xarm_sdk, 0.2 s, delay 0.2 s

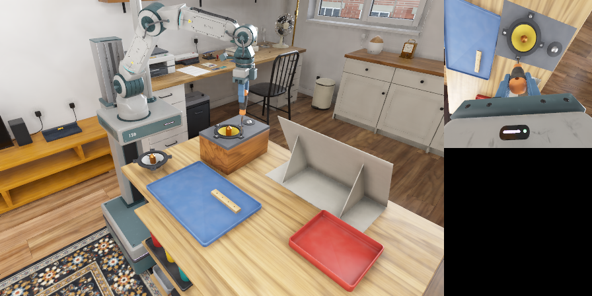R 598 253 321, 1 0 -100, -43 90 0, 31. Base. Camera 1314 -453 718, -65 54 -53, 64 77 0
arm.set_servo_cartesian([597.6, 253.3, 320.6, -179.8, 0.6, -154.2])
arm.set_gripper_position(240)
base.move(0.0, 0.0, 0.0)

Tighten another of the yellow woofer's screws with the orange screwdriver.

arm.set_servo_cartesian([597.2, 251.6, 315.7, -179.7, -0.1, -178.5])
arm.set_gripper_position(167)
